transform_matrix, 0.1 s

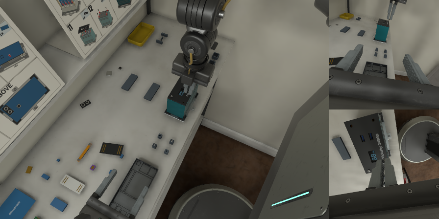R 402 -201 991, 0 0 -100, -99 -12 0, 5. L 382 135 983, 12 -98 -14, -99 -12 0, 84. Base. Camera 239 205 1585, 27 -43 -86, -83 -56 2
right matrix: 0.123 -0.992 0.002 0.402 -0.992 -0.123 0.000 -0.201 0.000 -0.002 -1.000 0.991; gripper: 0.005
left matrix: 0.020 -0.993 0.116 0.382 -0.135 -0.117 -0.984 0.135 0.991 0.004 -0.136 0.983; gripper: 0.084
base: 0.000 0.000 0.000

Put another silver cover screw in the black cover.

right matrix: 0.123 -0.992 0.002 0.410 -0.992 -0.123 -0.003 -0.247 0.004 -0.002 -1.000 0.992; gripper: 0.000
